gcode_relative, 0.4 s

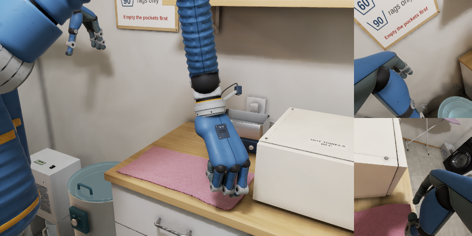R 452 -592 70, 15 19 -97, -56 -79 -24, 15, tips 30 46 176, 32 104 178, 10 70 120, -18 64 106. L 703 190 374, 0 0 -100, -100 0 0, 154, tips 26 17 196, 37 -167 198, 7 -168 200, -22 -169 194. Camera -318 -928 600, 79 50 -36, 53 -85 -1

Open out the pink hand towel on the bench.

T1 G91 G1 X20.3 Y88.0 Z5.2 A-4.1 B1.8 C7.7 S14.6
T2 G91 G1 X1.6 Y0.5 Z-1.0
